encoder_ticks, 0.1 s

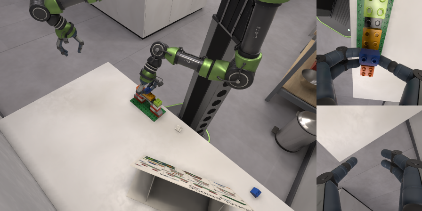R joints 0 51 24 -1 -116 -1, 646 -227 963, -1 0 -100, 100 1 -1, 46, tips 0 -33 146, 12 31 146, -12 31 146. L joints -45 -17 105 -37 -79 -102, 328 56 877, -3 -3 -100, 88 48 -4, 26, tips 0 21 128, 12 -21 130, -12 -22 130. Torso joints 776. Base. Camera 567 662 1629, -28 -54 -80, -94 33 11
2053,2629,2321,2039,733,2038,46,0,-33,146,12,31,146,-12,31,146,1532,1859,3248,1631,1151,889,26,0,21,128,12,-21,130,-12,-22,130,776,0,0,2048

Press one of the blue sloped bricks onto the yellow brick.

2053,2629,2320,2039,734,2038,46,0,-33,145,12,30,146,-12,30,146,1532,1859,3248,1631,1152,891,11,0,8,121,12,-10,125,-12,-11,125,776,0,0,2048
